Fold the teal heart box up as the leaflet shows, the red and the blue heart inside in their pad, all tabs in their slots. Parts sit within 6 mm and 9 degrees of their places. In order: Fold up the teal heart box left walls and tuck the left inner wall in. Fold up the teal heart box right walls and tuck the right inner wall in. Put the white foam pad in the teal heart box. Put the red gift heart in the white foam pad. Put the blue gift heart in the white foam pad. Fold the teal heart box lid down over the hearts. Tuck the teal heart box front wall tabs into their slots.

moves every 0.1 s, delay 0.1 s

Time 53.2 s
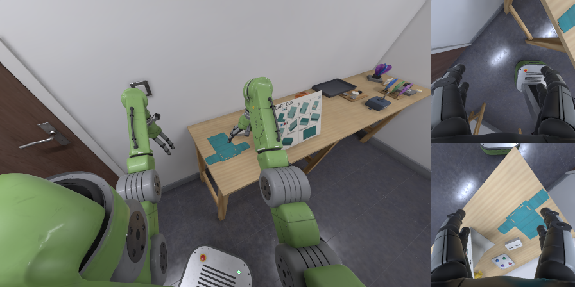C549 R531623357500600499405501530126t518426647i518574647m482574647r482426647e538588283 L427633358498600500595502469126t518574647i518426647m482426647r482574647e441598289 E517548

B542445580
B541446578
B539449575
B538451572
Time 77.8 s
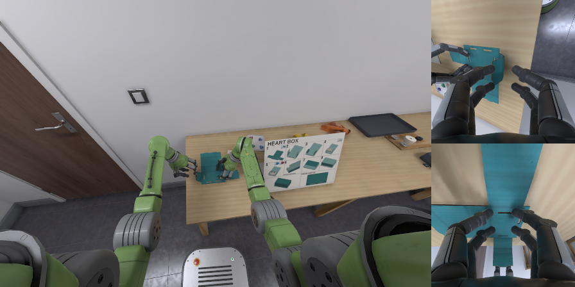C550 R505686349460591494516500401031t519476646i518523646m482523647r482477647e540630277 L461673343543590506411544490028t518522647i518478646m482477647r482524647e444615264 E497549

hold
hold
Rt500499501 L501500499
L500502499
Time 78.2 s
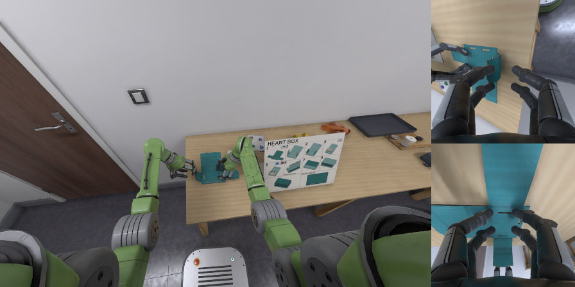C550 R505686349460591494516500401031t519476646i518523646m482523647r482477647e540630277 L460674343546588506412547491028t518522647i518478646m482477647r482523647e442616263 E497549

L500508500500501500500
Rt500499501 L502513500
L509511500
L515506501
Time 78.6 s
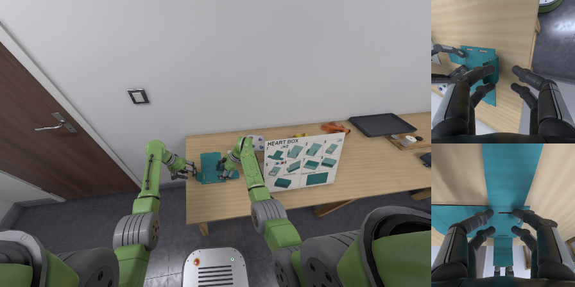C550 R505686349460591494516501401031t519477647i518524646m482523647r482477647e540630277 L461678343547588506412547491028t518522647i518478646m482477647r482523647e442617264 E497549

L519503501
Ri500501502 L520503502500500500500
L520506502
L520508502
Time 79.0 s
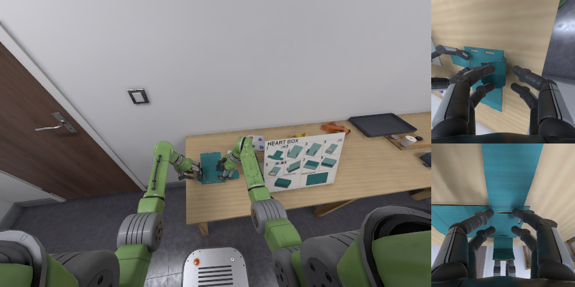C550 R505686349460591494516501401031t519477647i518523647m482523647r482477647e540630277 L469680344546588506412547492028t518522647i518478646m482477647r482523647e444618264 E497549

L518507501500500501500
L514505501500500502500
Ri500502501 L511505501499500505500
L509506501499500508500
